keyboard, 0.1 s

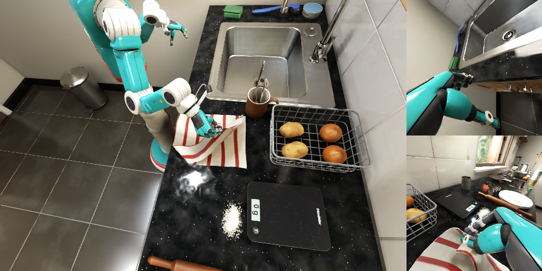R 6 472 266, 70 72 4, 8 -1 -100, 0, tips 9 18 82, 12 29 81, 4 29 83, -9 28 81, -18 30 72. L -155 514 756, 0 100 0, -82 0 -58, 63, tips 10 8 81, 14 -69 82, 3 -70 83, -8 -70 80, -19 -69 68. Camera 625, -8 88 47, 100 9 0

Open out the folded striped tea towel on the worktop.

R> x1
